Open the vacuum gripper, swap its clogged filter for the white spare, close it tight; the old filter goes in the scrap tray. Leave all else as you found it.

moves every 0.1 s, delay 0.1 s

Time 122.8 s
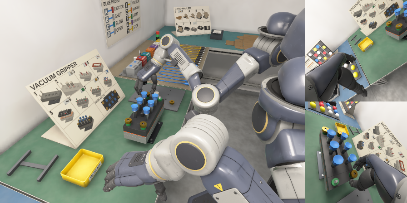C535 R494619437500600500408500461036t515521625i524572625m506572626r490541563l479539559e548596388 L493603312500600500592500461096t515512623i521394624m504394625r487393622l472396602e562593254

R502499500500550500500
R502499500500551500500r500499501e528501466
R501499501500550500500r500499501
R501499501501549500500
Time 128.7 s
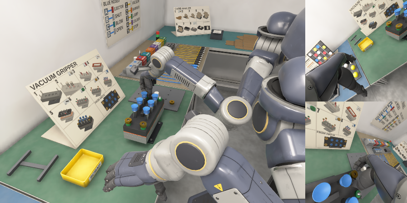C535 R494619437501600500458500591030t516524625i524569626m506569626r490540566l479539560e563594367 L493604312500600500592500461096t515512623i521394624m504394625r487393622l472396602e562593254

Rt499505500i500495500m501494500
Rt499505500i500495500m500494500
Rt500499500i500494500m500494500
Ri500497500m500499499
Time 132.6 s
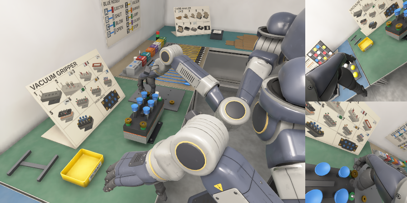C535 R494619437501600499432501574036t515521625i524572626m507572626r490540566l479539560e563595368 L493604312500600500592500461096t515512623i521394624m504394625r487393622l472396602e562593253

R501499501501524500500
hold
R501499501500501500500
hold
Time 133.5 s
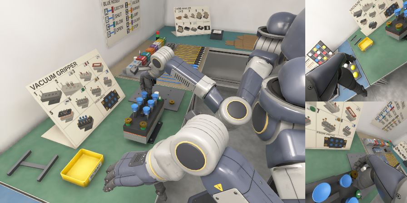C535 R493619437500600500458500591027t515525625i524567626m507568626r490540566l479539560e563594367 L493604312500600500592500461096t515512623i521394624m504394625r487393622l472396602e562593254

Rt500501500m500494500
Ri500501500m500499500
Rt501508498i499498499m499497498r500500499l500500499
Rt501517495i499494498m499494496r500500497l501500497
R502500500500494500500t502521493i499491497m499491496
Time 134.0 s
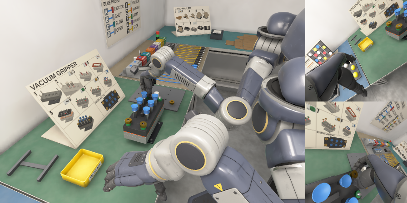C535 R493619437500600500458500591022t515527625i524563625m506563625r490540566l479539560e563594367 L493603312500600500592500461096t515512623i521394624m504394625r487393622l472396602e562593254

R502500501500475500500t502519494r500500497l501500497
R501500501500458500500t502519494i498490497r500500497l500500497e500512509
R501500501500451500500
R501499501500449500500r500500497l500500498
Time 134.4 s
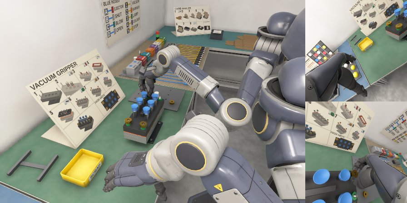C535 R494619437500600500429500571018t516529624i524563625m506562625r490540562l479539556e563597369 L493603312500600500592500461096t515512623i521394624m504394625r487393622l472396602e562593254

R501500501500449500500l500501498
R501500501500449500500t500519494r500501497l500501498e472495530
R501499500499449500500e470489533
R501499501499453500500r500501498l500501498
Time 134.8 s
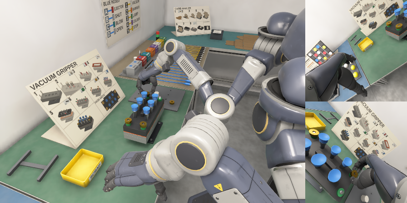C535 R494619437501600501400501501018t516529624i523563625m506561624r490540559l479540553e554598379 L493604312500600500592500461096t515512623i521394624m504394625r487393622l472396602e562593253

R501499501499472501500
R501499501499491501500
Rt499519494r500502499l500501499
hold
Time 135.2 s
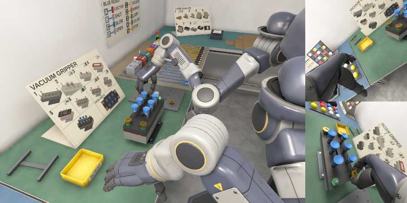C535 R494619437499600500409499458018t516529624i523563625m506561624r490541557l478541551e547596389 L493604312500600500592500461096t515512623i521394624m504394625r487393622l472396602e562593254

Rt499513496i499493498m500495498r500501500
Rt500504499i500498499m500499499r500499501l500499500
Rt500499500i500501500m500501500l500499501
Rt500498500i500502500m500502500r500499500
Rt500497500i500503500m500503500
Rt500496500i500505500m500505500r500499500
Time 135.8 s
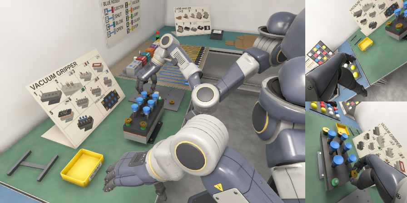C535 R494619437499600500409499458022t516527624i524564625m506563625r490541557l478541551e547596389 L493603312500600500592500461096t515512623i521394624m504394625r487393622l472396602e562593254

R502500500t500495500i500506500m500507500r500500503l501499504
Rt499497500m500506500r500499504l501499503
Ri500503500r499501505l501499506
Rr500500505
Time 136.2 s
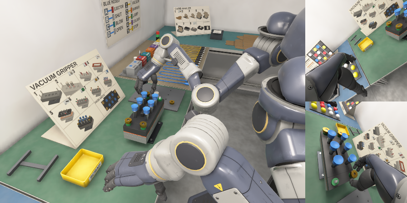C535 R494619437499600500409499458034t516522624i524571625m506570625r491541559l479540554e547596389 L493603312500600500592500461096t515512623i521394624m504394625r487393622l472396602e562593254

R501500501500505500500r500500504l500500504
R501500500500524499500r500499503l500500502e511500479
R501500499500542499500
R502499499500550500500e528504462
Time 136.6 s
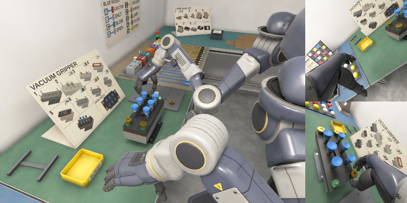C535 R494619437500600500404500473035t515522624i524572625m506571625r490540565l479539559e549596385 L493603313500600500592500461096t515512623i521394624m504394625r487393622l472396602e562593254

R502499500501551501500
R501499501501550500500
R501499502501550500500
R500499501501549500500e510493485
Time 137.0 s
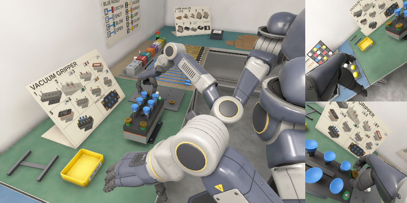C535 R494619437501600500412501547035t515522624i524572625m506571625r490540566l479539559e561597371 L493603312500600500592500461096t515512623i521394624m504394625r487393622l472396602e562593254

R500499500501547500500
R501498500501530501500
R501498501501511501500
hold
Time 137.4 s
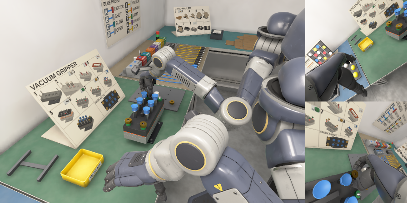C535 R493619437500600500456500590035t515522624i524572625m506571625r490540566l479539559e563595367 L493604312500600500592500461096t515512623i521394624m504394625r487393622l472396602e562593254

hold
Rt500503500i500498500m501498500
Rt500505500i500496500m501496500
hold
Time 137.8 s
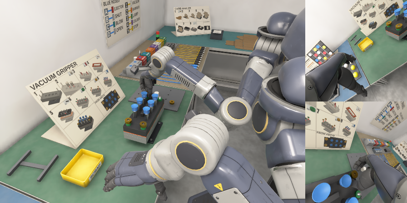C535 R494619437500600500458500591034t515522624i524572625m506571625r490540566l479539559e563595368 L493603312500600500592500461096t515512623i521394624m504394625r487393622l472396602e562593254

Rt500504500i500496500m500496500
Rt500503500i500496500m500496500
Rt500504500i500496500
Rt500499500i500496500m500496500
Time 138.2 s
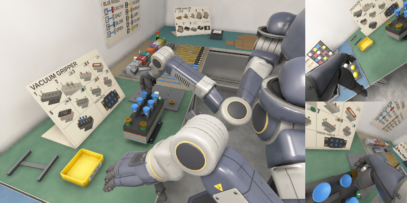C535 R493619437500600500458500591024t515527624i524566625m507566625r490540566l479539559e563595367 L493603312500600500592500461096t515512623i521394624m504394625r487393622l472396602e562593254

Ri500496500m500496500
R501500501500498500500t500501500i500501500m500501500
R501500500500481499500t501509498i499498499m500498499l500500499
R502500500500462499500t501517496i499495498m499495498r500500497l500500497
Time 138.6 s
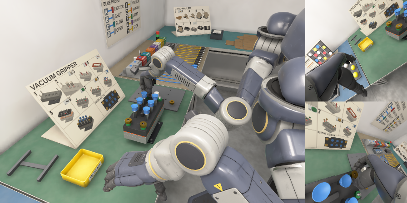C535 R493619437500600500453500588023t515527624i524564625m507564625r490540566l479539559e563595368 L493604312500600500592500461096t515512623i521394624m504394625r487393622l472396602e562593254

R502500501500453500500t501520494i499491497m499491496l501500497
R501500501500452501500m500490496r500500497e486499512
R501500501499451501500r500500497l501501498
R501499501499449500500m500491497l500500498
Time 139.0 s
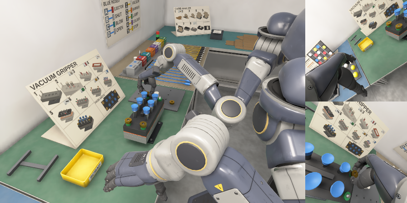C535 R494619437500600500407500537018t516530624i524563624m506563624r490540562l479539556e561596370 L493603312500600500592500461096t515512623i521394624m504394625r487393622l472396602e562593253

R501499501500448500500r500500497l500500498
R501499501500449501500t499518494r500501497l500500498e472493539
R501499501499464501500
R501499501499485500500r500501498l500501498
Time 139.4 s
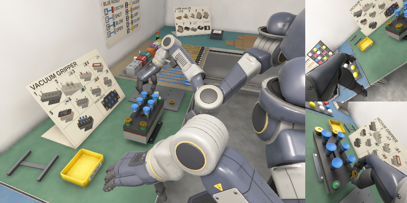C535 R494619437500600501407500464018t517530624i524563624m506563625r490540559l479540553e549595385 L493603312500600500592500461096t515512623i521394624m504394625r487393622l472396602e562593253

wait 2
Rt499512497i499495499m500495498r500501499
Rt500503500i500499500m500499500r500500501
Rt500499500i500501500m500501500r500500501l500500501
R501500501t500498500i500502500m500502500
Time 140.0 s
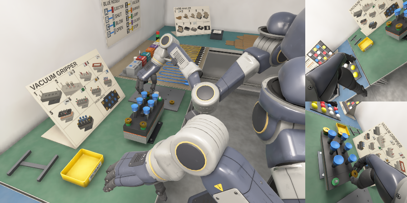C535 R494619437500600500409500458020t517528625i524563625m506563625r490541558l479541552e547594388 L493603312500600500592500461096t515512623i521394624m504394625r487393622l472396602e562593254

Rt500497500i500503500m500503500
Rt499495500i500506500m500506500
Rt499495500i500506500m500506500r500500503l501498503
Rr500500504
